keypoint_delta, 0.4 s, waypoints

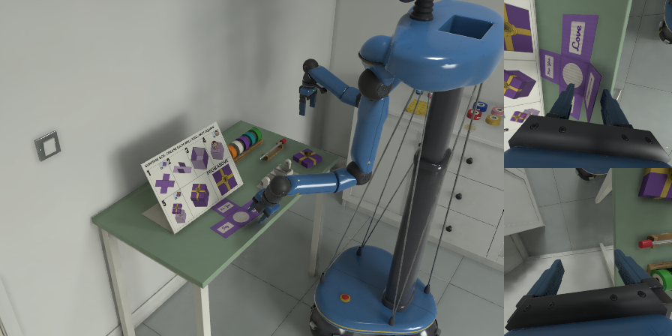R 286 1213 2257, 0 100 0, -56 0 -83, 94. L 30 1294 1539, -36 87 33, 64 49 -59, 50. Base. Camera 1356, 1 57 82, 100 -1 0

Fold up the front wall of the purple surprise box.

R500500500 L506505494489496510492488507 B500500500
